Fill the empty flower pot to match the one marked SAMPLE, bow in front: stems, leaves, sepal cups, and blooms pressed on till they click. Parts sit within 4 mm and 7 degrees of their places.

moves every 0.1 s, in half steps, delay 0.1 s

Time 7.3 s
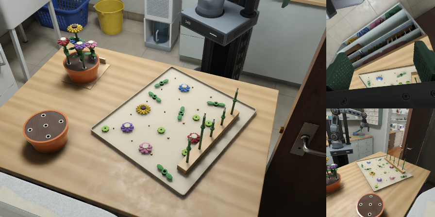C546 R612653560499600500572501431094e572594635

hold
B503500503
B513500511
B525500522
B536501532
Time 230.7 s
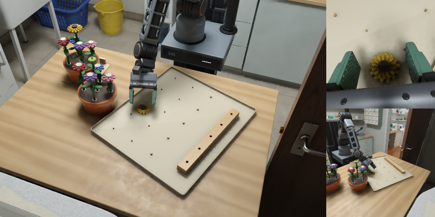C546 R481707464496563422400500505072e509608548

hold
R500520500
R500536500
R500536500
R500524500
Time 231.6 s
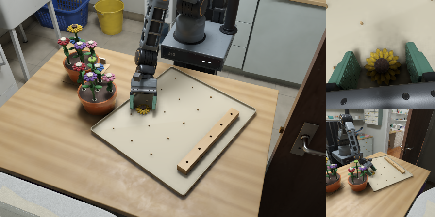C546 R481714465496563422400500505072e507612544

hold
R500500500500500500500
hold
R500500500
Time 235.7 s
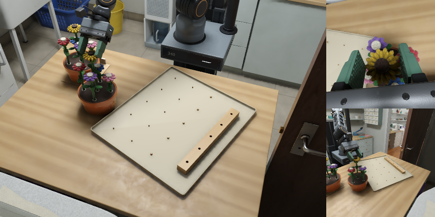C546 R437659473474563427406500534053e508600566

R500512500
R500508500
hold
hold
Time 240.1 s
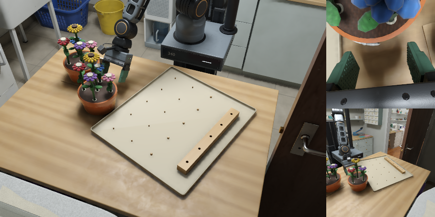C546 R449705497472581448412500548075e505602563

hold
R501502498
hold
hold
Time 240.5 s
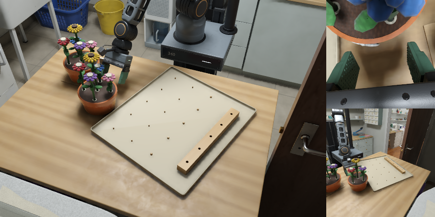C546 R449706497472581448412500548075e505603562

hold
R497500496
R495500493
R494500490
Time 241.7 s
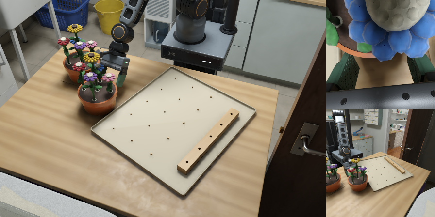C546 R447706493472581449412500547076e503604560

R475498470
R472498469
R471498466
R468498462
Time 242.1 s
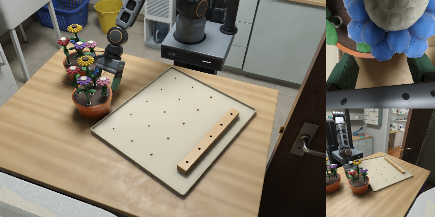C546 R441706486472581449412500548076e499608556

R467498461499500502500
R467498461
R467498461
R467498461498500499500
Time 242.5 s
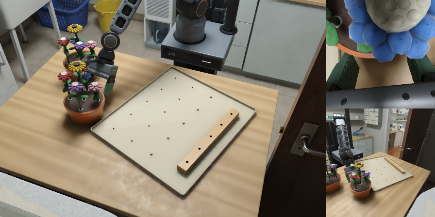C546 R435706479472581449412500547076e496613551

R467498461
R465498460499500502500
R467498461
R468498462497500501500
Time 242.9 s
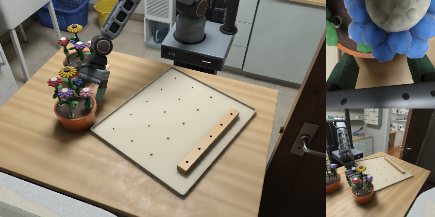C546 R429706472473582449411500546076e493617548

R467498461
R467498461
R467498461499500502500
R467498461
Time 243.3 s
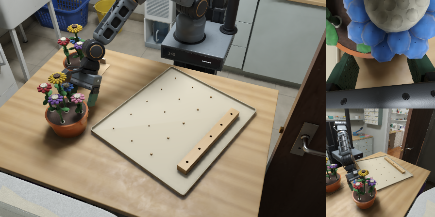C546 R422706464474582449411500546076e488626543

R467498461
R471498466
R475498470497500501500
R479498475
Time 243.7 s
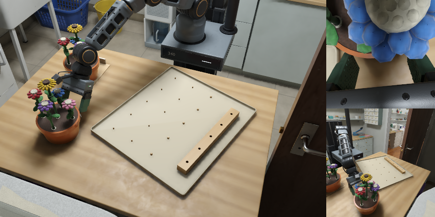C546 R416706457474582448411500545076e485634539

R484498480
R490498485
hold
hold
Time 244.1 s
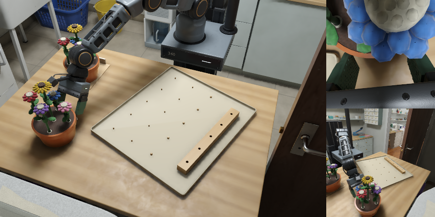C546 R415706455474582448411500545076e484637538

hold
R496498495
hold
hold
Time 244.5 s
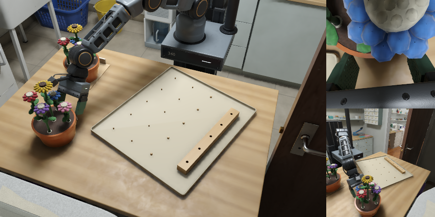C546 R415706455474581448411500545076e483637538

hold
hold
hold
hold
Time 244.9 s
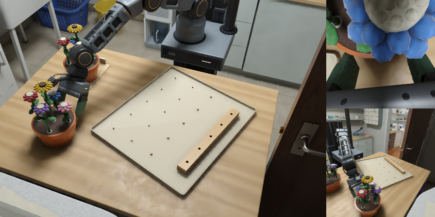C546 R414706455474581448411500545076e483637538

hold
hold
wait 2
R504496505
R515492515
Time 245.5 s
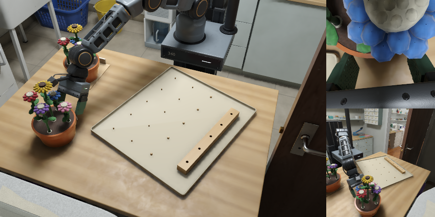C546 R415706455474581448411500545076e484636538

R529486527500500500500
R537476532
R546456532500498500500
R552438533500496500518
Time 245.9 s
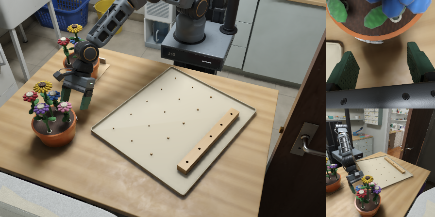C546 R421702461474581448411500545075e489624543

R557428529500494500500
R558426523503492499500
R563428518503488499500
R567432514501484498500
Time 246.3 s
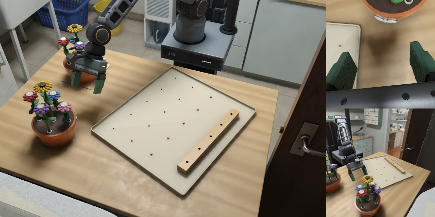C546 R434686467476581447409500541092e500610552

R573434513500484500500
R573436513500482500500
R571440512501482498500
R565446510501484498500
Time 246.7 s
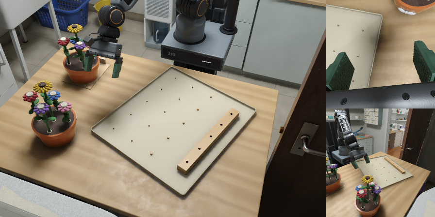C546 R449672470483581444404500529093e510601560

R553458506501486498500
R538468505500490500500
R520484502500494500500
hold
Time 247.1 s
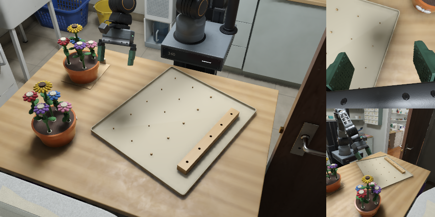C546 R460664471488581443402499520093e515598565

hold
hold
hold
hold
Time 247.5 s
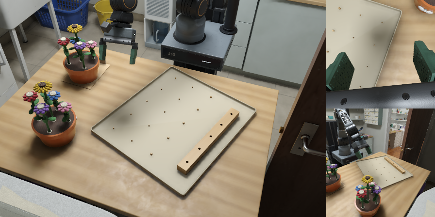C546 R460664471488581443402500520093e515598565

hold
hold
hold
hold
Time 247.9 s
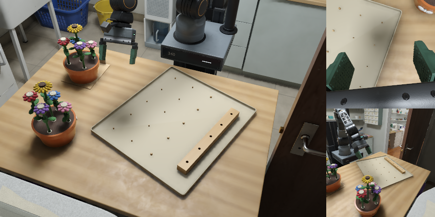C546 R460664471488581443402500520093e515598565

hold
hold
hold
hold
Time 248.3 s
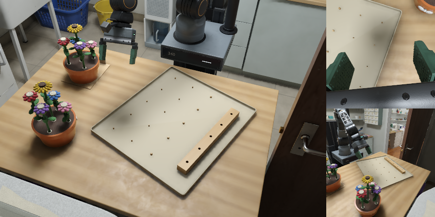C546 R460664471488581443402500520093e515598565

done
